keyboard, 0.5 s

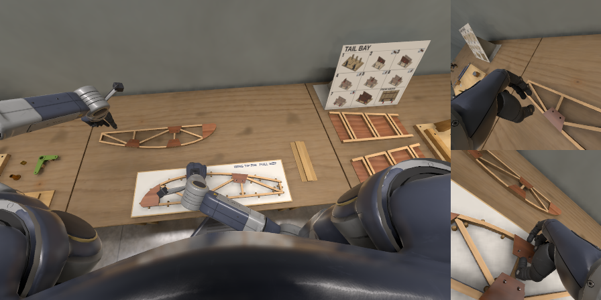R -133 689 213, -8 100 1, -14 -2 99, 22, tips 17 21 107, 17 71 108, 6 44 65, -10 42 57, -22 41 52. L -472 567 406, 0 100 0, 87 0 -49, 18, tips 15 -30 124, 24 -64 125, 6 -64 125, -9 -40 66, -21 -39 59. Base. Head -6 63. Camera 717, 0 89 45, 100 0 0

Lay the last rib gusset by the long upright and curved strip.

R> z5 thumb 0 -8 2 index -1 8 2
